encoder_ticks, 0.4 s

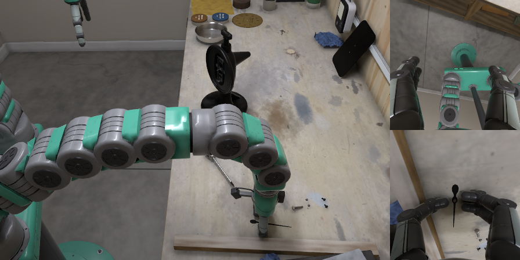R joints 13 20 -1 8 1 29 -82, 763 -369 5, 0 0 -100, 35 94 0, 20, tips 0 -19 130, 12 18 131, -12 18 130. L joints -9 -1 1 17 -3 38 94, 400 173 357, 0 0 -100, -8 -100 0, 126, tips 0 75 145, 12 -74 147, -12 -74 147. Camera 494 -829 845, 16 70 -69, 97 -25 -4
2198,2273,2041,2141,2056,2382,1116,20,0,-19,130,12,18,131,-12,18,130,1942,2038,2062,2245,2018,2478,3118,126,0,75,145,12,-74,147,-12,-74,147

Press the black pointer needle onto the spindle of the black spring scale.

2201,2296,2043,2107,2053,2404,1111,20,0,-19,130,12,18,131,-12,18,130,1942,2038,2062,2245,2018,2478,3118,126,0,75,145,12,-74,147,-12,-74,147
